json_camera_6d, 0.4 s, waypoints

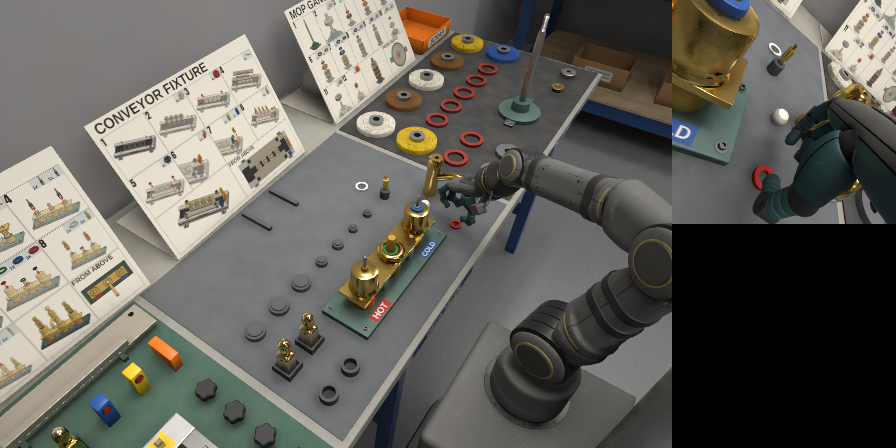R 243 -19 1046, -2 71 71, -54 -60 59, 22, tips 14 15 91, 14 63 92, 5 37 62. Base. Camera 779, -1 -69 -72
{"arm": {"position": [0.243, -0.019, 1.046], "rotation": [-0.842, 0.367, -0.395, -0.538, -0.604, 0.588], "gripper": 0.022, "thumb": [0.014, 0.015, 0.091], "index": [0.014, 0.063, 0.092], "middle": [0.005, 0.037, 0.062]}, "base": [0.000, 0.000, 0.000]}

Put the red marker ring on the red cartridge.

{"arm": {"position": [0.251, 0.007, 1.079], "rotation": [-0.853, 0.380, -0.357, -0.521, -0.614, 0.592], "gripper": 0.022, "thumb": [0.014, 0.015, 0.091], "index": [0.014, 0.063, 0.092], "middle": [0.005, 0.037, 0.062]}, "base": [0.000, 0.000, 0.000]}
